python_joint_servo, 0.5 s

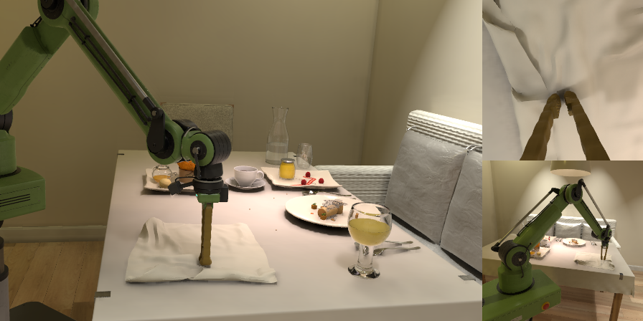R joints 87 50 131 0 89 -42, 78 -833 23, -2 -2 -100, 71 70 -3, 6. Torso joints 180. Camera -790 -1472 499, 82 53 -22, 55 -83 6
arm.servo_j([1.525, 0.865, 2.286, -0.005, 1.550, -0.734])
arm.gripper.move(0.006)
torso.move(0.180)

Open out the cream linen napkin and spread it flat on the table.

arm.servo_j([1.525, 0.871, 2.297, -0.005, 1.550, -0.734])
arm.gripper.move(0.008)
